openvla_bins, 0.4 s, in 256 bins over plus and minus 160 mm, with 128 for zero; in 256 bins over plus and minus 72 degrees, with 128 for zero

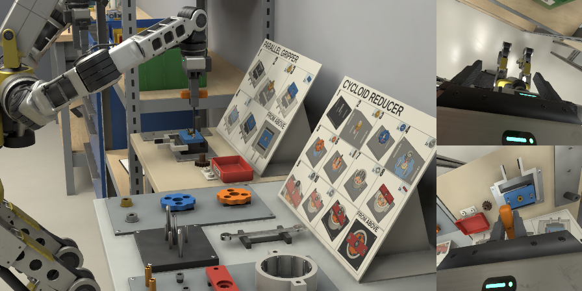R -63 -114 1870, 1 96 29, -16 -29 94, 17. L -418 -299 2214, 1 96 29, 38 27 -88, 110. Base. Camera 584, -1 -96 -29

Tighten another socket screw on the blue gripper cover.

127 128 128 127 56 106 1 128 128 128 128 128 128 255 128 128 128
